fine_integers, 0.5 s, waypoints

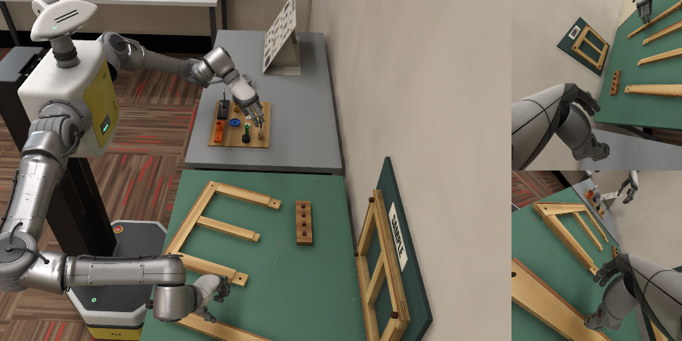R 532 -541 72, 31 -2 -95, 30 95 7, 63, tips 12 11 134, 25 90 135, 6 90 135, -11 43 71. L 596 113 218, 30 7 -95, -62 77 -14, 64, tips 12 -11 134, 26 -91 136, 7 -90 135, -11 -43 71. Base. Camera 656 -1122 1137, -3 72 -69, 100 4 1
53234,-54054,7202,4427,27905,353,6286,1213,1115,13389,2535,9003,13541,650,9037,13548,-1091,4309,7117,59633,11330,21816,-9649,26564,-480,6352,1210,-1091,13373,2563,-9082,13555,690,-9045,13524,-1056,-4339,7094,0,0,0

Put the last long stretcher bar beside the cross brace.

55196,-58745,6102,4396,27866,195,6322,1212,1125,13391,2534,9022,13541,648,9056,13551,-1095,4354,7051,59672,11325,21801,-9656,26571,-482,6306,1176,-1105,13371,2561,-9098,13556,688,-9061,13527,-1056,-4354,7067,2,-8,2
